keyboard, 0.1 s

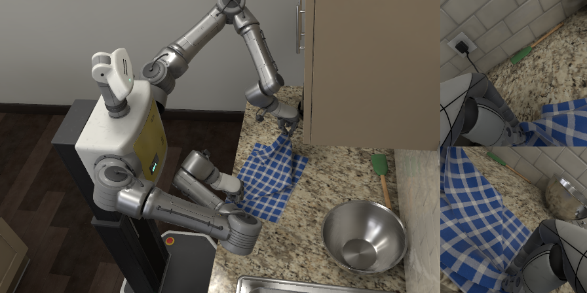R -118 1374 984, 2 100 0, 97 -2 -24, 0, tips 17 39 135, 17 58 136, 7 48 72, -11 45 64. L 104 1299 1217, 0 100 0, -100 0 5, 0, tips 17 -40 136, 18 -56 136, 7 -48 68, -11 -47 60. Camera 1409, -9 74 67, 99 13 0

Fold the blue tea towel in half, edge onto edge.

R> d8 r10 w2 middle 0 -1 1 ring 0 0 1
